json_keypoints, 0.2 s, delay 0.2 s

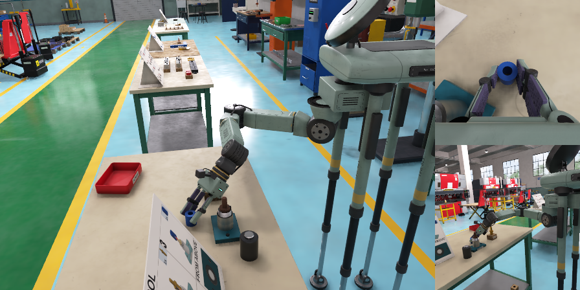R 733 342 34, 61 41 -68, 56 -83 0, 34. Base. Camera 624 1212 702, 1 -90 -44, -100 1 -4
{"arm": {"points": [660.6, 293.1, 115.7, 718.4, 364.7, 34.0, 748.6, 319.5, 33.8]}, "base": [0.0, 0.0, 0.000]}

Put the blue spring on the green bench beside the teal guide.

{"arm": {"points": [660.6, 293.2, 114.7, 712.2, 374.0, 33.0, 754.7, 310.3, 32.8]}, "base": [-0.1, 0.0, 0.000]}
